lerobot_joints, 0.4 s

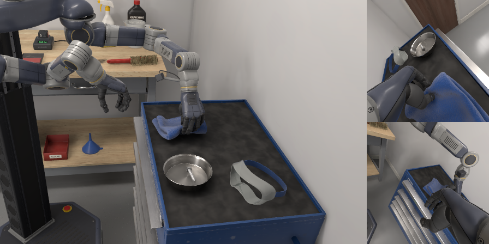R joints -80 68 60 108 -34 -115 -67, 367 82 127, 0 0 -100, 34 94 0, 29, tips 15 25 125, 21 68 125, 4 69 125, -12 69 121, -27 70 109. L joints 53 82 -85 80 88 -65 -14, 562 238 44, -10 7 -99, -76 63 12, 7, tips 16 -30 124, 21 -52 125, 9 -52 126, -13 -48 122, -28 -49 109. Torso joints 625. Camera 1102 -682 740, -43 73 -53, 83 55 8
{"right_j1.pos": -80.0, "right_j2.pos": 68.1, "right_j3.pos": 60.2, "right_j4.pos": 108.5, "right_j5.pos": -33.7, "right_j6.pos": -115.3, "right_j7.pos": -66.7, "right_grip.pos": 30, "right_thumb_x.pos": 14.7, "right_thumb_y.pos": 24.9, "right_thumb_z.pos": 124.7, "right_index_x.pos": 21.1, "right_index_y.pos": 68.2, "right_index_z.pos": 125.1, "right_middle_x.pos": 3.7, "right_middle_y.pos": 68.8, "right_middle_z.pos": 125.3, "right_ring_x.pos": -12.4, "right_ring_y.pos": 68.6, "right_ring_z.pos": 121.4, "right_little_x.pos": -27.5, "right_little_y.pos": 70.5, "right_little_z.pos": 109.0, "left_j1.pos": 52.6, "left_j2.pos": 82.0, "left_j3.pos": -84.7, "left_j4.pos": 80.3, "left_j5.pos": 88.4, "left_j6.pos": -64.5, "left_j7.pos": -13.9, "left_grip.pos": 7, "left_thumb_x.pos": 15.7, "left_thumb_y.pos": -30.3, "left_thumb_z.pos": 124.1, "left_index_x.pos": 21.1, "left_index_y.pos": -52.0, "left_index_z.pos": 125.5, "left_middle_x.pos": 8.7, "left_middle_y.pos": -51.7, "left_middle_z.pos": 126.2, "left_ring_x.pos": -12.7, "left_ring_y.pos": -48.1, "left_ring_z.pos": 121.9, "left_little_x.pos": -27.9, "left_little_y.pos": -49.0, "left_little_z.pos": 109.4, "t1.pos": 625.2}

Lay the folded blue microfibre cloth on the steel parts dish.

{"right_j1.pos": -80.1, "right_j2.pos": 68.1, "right_j3.pos": 60.1, "right_j4.pos": 108.5, "right_j5.pos": -33.8, "right_j6.pos": -115.3, "right_j7.pos": -66.6, "right_grip.pos": 30, "right_thumb_x.pos": 15.0, "right_thumb_y.pos": 24.2, "right_thumb_z.pos": 124.3, "right_index_x.pos": 21.1, "right_index_y.pos": 68.8, "right_index_z.pos": 125.0, "right_middle_x.pos": 3.6, "right_middle_y.pos": 69.1, "right_middle_z.pos": 125.3, "right_ring_x.pos": -12.2, "right_ring_y.pos": 68.8, "right_ring_z.pos": 121.1, "right_little_x.pos": -27.6, "right_little_y.pos": 70.9, "right_little_z.pos": 109.1, "left_j1.pos": 48.4, "left_j2.pos": 85.3, "left_j3.pos": -82.3, "left_j4.pos": 76.6, "left_j5.pos": 90.8, "left_j6.pos": -66.2, "left_j7.pos": -13.8, "left_grip.pos": 0, "left_thumb_x.pos": 20.4, "left_thumb_y.pos": -70.8, "left_thumb_z.pos": 105.0, "left_index_x.pos": 19.1, "left_index_y.pos": -29.6, "left_index_z.pos": 114.5, "left_middle_x.pos": 5.0, "left_middle_y.pos": -38.5, "left_middle_z.pos": 118.9, "left_ring_x.pos": -12.4, "left_ring_y.pos": -47.6, "left_ring_z.pos": 121.2, "left_little_x.pos": -27.8, "left_little_y.pos": -49.3, "left_little_z.pos": 109.3, "t1.pos": 625.0}
